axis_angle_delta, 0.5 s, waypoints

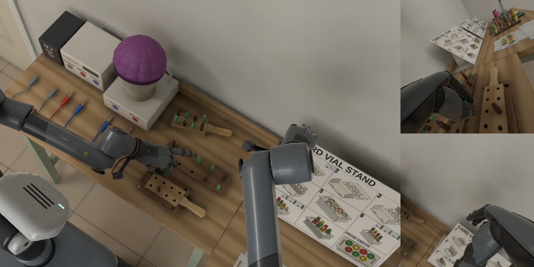R 520 -312 467, 0 0 -100, 100 0 0, 96, tips 17 -13 122, 29 106 123, 6 107 125, -18 107 121. L 453 -36 75, 7 -19 -98, -52 83 -19, 1, tips 23 -39 123, 24 -59 126, 6 -55 125, -22 -144 97. Camera 34 -280 1439, 39 14 -91, 53 -85 9

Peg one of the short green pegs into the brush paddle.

right position: 0.0 0.0 0.0
left position: -1.8 -1.0 -1.8; rotation: -0.42 -0.29 -0.86 4.4; gripper: 0.0; thumb: -0.1 -0.9 -0.3; index: 0.0 0.3 -0.2; middle: 0.0 0.5 -0.3; ring: 0.0 0.1 0.0
